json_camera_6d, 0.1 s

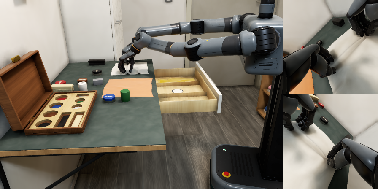R -90 -218 1649, 2 91 41, -98 10 -16, 0, tips 17 39 122, 24 54 124, 6 52 124, -13 48 121. L -90 -150 1500, 3 91 41, 99 4 -16, 20, tips 17 -29 124, 25 -65 125, 6 -65 124, -14 -65 121. Base. Camera 1296, -4 -91 -41
{"right": {"position": [-0.090, -0.218, 1.649], "rotation": [0.188, 0.399, -0.897, -0.982, 0.097, -0.162], "gripper": 0.000, "thumb": [0.017, 0.039, 0.122], "index": [0.024, 0.054, 0.124], "middle": [0.006, 0.052, 0.124], "ring": [-0.013, 0.048, 0.121]}, "left": {"position": [-0.090, -0.150, 1.500], "rotation": [0.165, -0.414, 0.895, 0.986, 0.041, -0.162], "gripper": 0.020, "thumb": [0.017, -0.029, 0.124], "index": [0.025, -0.065, 0.125], "middle": [0.006, -0.065, 0.124], "ring": [-0.014, -0.065, 0.121]}, "base": [0.000, 0.000, 0.000]}

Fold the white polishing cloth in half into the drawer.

{"right": {"position": [-0.090, -0.216, 1.651], "rotation": [0.188, 0.399, -0.897, -0.982, 0.099, -0.162], "gripper": 0.000, "thumb": [0.020, 0.062, 0.112], "index": [0.023, 0.039, 0.118], "middle": [0.006, 0.044, 0.120], "ring": [-0.013, 0.048, 0.121]}, "left": {"position": [-0.090, -0.148, 1.501], "rotation": [0.164, -0.414, 0.895, 0.986, 0.041, -0.162], "gripper": 0.020, "thumb": [0.018, -0.028, 0.123], "index": [0.025, -0.065, 0.125], "middle": [0.006, -0.065, 0.125], "ring": [-0.014, -0.065, 0.121]}, "base": [0.000, 0.000, 0.000]}
